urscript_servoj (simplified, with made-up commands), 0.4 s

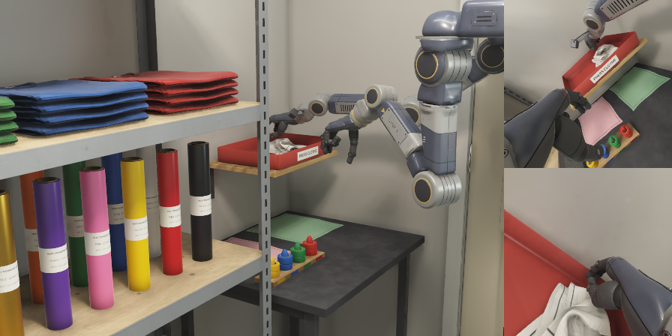R joints -4 58 -15 32 -8 -31 24, 806 -114 1086, 40 0 -92, 92 0 40, 6, tips 19 69 108, 21 90 126, 4 91 125, -11 43 56, -22 42 51. L joints -21 4 -5 125 -12 -80 13, 434 73 1115, 21 -3 -98, -96 16 -21, 68, tips 15 -5 124, 24 -88 125, 6 -88 125, -10 -40 67, -21 -39 60. Torso joints 773. Base. Camera -461 1659 1490, 59 -77 -22, -80 -61 -2
right: servoj([-0.0756, 1.0094, -0.2577, 0.5610, -0.1433, -0.5336, 0.4182])
right: rq_move(238)
right: set_thumb([0.019, 0.069, 0.108])
right: set_index([0.021, 0.090, 0.126])
right: set_middle([0.004, 0.091, 0.125])
right: set_ring([-0.011, 0.043, 0.056])
right: set_little([-0.022, 0.042, 0.051])
left: servoj([-0.3607, 0.0639, -0.0888, 2.1746, -0.2114, -1.4040, 0.2253])
left: rq_move(74)
left: set_thumb([0.015, -0.005, 0.124])
left: set_index([0.024, -0.088, 0.125])
left: set_middle([0.006, -0.088, 0.125])
left: set_ring([-0.010, -0.040, 0.067])
left: set_little([-0.021, -0.039, 0.060])
set_torso([0.773])
set_base([0.000, 0.000, 0.0000])

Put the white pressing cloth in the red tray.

right: servoj([-0.0619, 0.9571, -0.2576, 0.7542, -0.1317, -0.6628, 0.3888])
right: set_index([0.021, 0.090, 0.125])
right: set_little([-0.021, 0.042, 0.052])
left: rq_move(75)
left: set_index([0.024, -0.089, 0.125])
left: set_middle([0.006, -0.089, 0.126])
left: set_ring([-0.010, -0.040, 0.066])
left: set_little([-0.021, -0.039, 0.059])
set_base([0.000, 0.000, -0.0004])
